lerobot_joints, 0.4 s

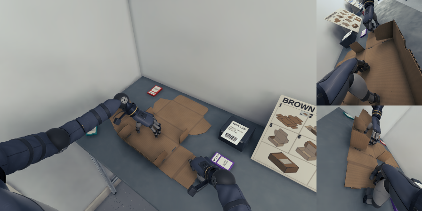R joints 27 44 -51 93 65 -38 -23, 509 -168 847, 9 10 -99, 62 77 14, 14, tips 16 26 105, 17 67 108, 6 44 74, -9 40 66, -21 39 59. L joints 43 17 -35 55 69 -71 -70, 603 122 866, 2 -1 -100, -19 98 -1, 83, tips 15 4 124, 21 -93 126, 4 -95 125, -13 -97 121, -27 -96 107. Torso joints 806. Base. Camera 112 -276 1655, 61 39 -69, 47 -88 -9
{"right_j1.pos": 26.7, "right_j2.pos": 44.3, "right_j3.pos": -51.1, "right_j4.pos": 92.6, "right_j5.pos": 65.1, "right_j6.pos": -37.5, "right_j7.pos": -23.3, "right_grip.pos": 15, "right_thumb_x.pos": 15.5, "right_thumb_y.pos": 26.0, "right_thumb_z.pos": 105.4, "right_index_x.pos": 17.2, "right_index_y.pos": 66.9, "right_index_z.pos": 107.8, "right_middle_x.pos": 6.3, "right_middle_y.pos": 43.5, "right_middle_z.pos": 74.0, "right_ring_x.pos": -9.5, "right_ring_y.pos": 39.7, "right_ring_z.pos": 66.4, "right_little_x.pos": -21.4, "right_little_y.pos": 38.7, "right_little_z.pos": 59.5, "left_j1.pos": 43.2, "left_j2.pos": 16.6, "left_j3.pos": -34.8, "left_j4.pos": 54.6, "left_j5.pos": 69.1, "left_j6.pos": -71.2, "left_j7.pos": -69.6, "left_grip.pos": 87, "left_thumb_x.pos": 14.8, "left_thumb_y.pos": 4.0, "left_thumb_z.pos": 124.0, "left_index_x.pos": 20.6, "left_index_y.pos": -93.3, "left_index_z.pos": 125.8, "left_middle_x.pos": 3.6, "left_middle_y.pos": -95.1, "left_middle_z.pos": 124.8, "left_ring_x.pos": -12.5, "left_ring_y.pos": -96.6, "left_ring_z.pos": 121.4, "left_little_x.pos": -27.2, "left_little_y.pos": -95.6, "left_little_z.pos": 106.7, "t1.pos": 806.0, "forward.pos": 0.0, "left.pos": 0.0, "turn_left.pos": 0.0}

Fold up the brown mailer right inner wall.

{"right_j1.pos": 26.5, "right_j2.pos": 43.6, "right_j3.pos": -51.0, "right_j4.pos": 92.0, "right_j5.pos": 66.8, "right_j6.pos": -36.1, "right_j7.pos": -24.7, "right_grip.pos": 14, "right_thumb_x.pos": 19.1, "right_thumb_y.pos": 26.9, "right_thumb_z.pos": 108.6, "right_index_x.pos": 16.7, "right_index_y.pos": 67.4, "right_index_z.pos": 108.2, "right_middle_x.pos": 6.3, "right_middle_y.pos": 43.5, "right_middle_z.pos": 74.1, "right_ring_x.pos": -9.5, "right_ring_y.pos": 39.7, "right_ring_z.pos": 66.5, "right_little_x.pos": -21.3, "right_little_y.pos": 38.6, "right_little_z.pos": 59.0, "left_j1.pos": 43.4, "left_j2.pos": 15.6, "left_j3.pos": -35.1, "left_j4.pos": 50.8, "left_j5.pos": 69.2, "left_j6.pos": -70.5, "left_j7.pos": -72.1, "left_grip.pos": 85, "left_thumb_x.pos": 15.2, "left_thumb_y.pos": 1.4, "left_thumb_z.pos": 124.5, "left_index_x.pos": 21.4, "left_index_y.pos": -94.7, "left_index_z.pos": 125.5, "left_middle_x.pos": 4.3, "left_middle_y.pos": -95.7, "left_middle_z.pos": 125.4, "left_ring_x.pos": -12.6, "left_ring_y.pos": -96.1, "left_ring_z.pos": 121.4, "left_little_x.pos": -27.5, "left_little_y.pos": -96.9, "left_little_z.pos": 106.5, "t1.pos": 804.3, "forward.pos": 0.1, "left.pos": 0.0, "turn_left.pos": 0.1}
